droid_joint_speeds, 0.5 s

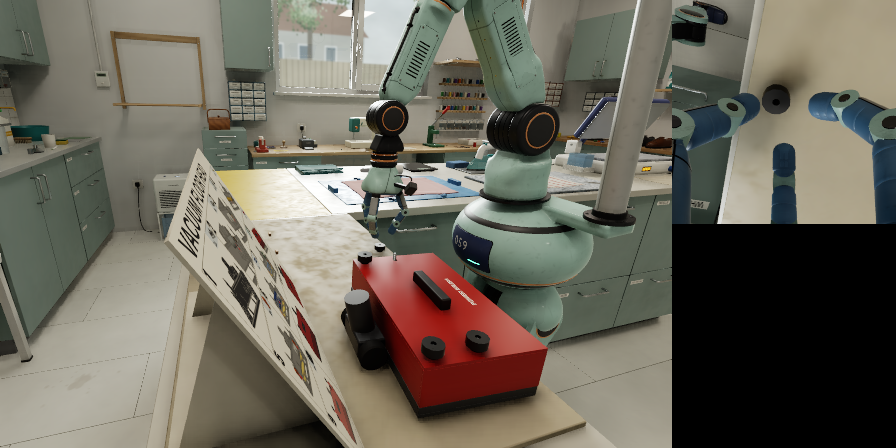R joints 2 19 133 2 22 11, 343 -11 69, 0 1 -100, 97 -25 0, 40, tips 0 -28 147, 24 14 147, -24 14 147. Torso joints 311. Base. Camera 690 705 353, -30 -90 -33, -95 31 2

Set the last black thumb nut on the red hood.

[0.04, 0.03, 0.02, 0.00, -0.05, -0.27, 0.72, 0.000, 0.000, 0.000, 0.000, 0.000, 0.000, 0.000, 0.000, 0.000, 0.000, 0.000, 0.000, 0.000]
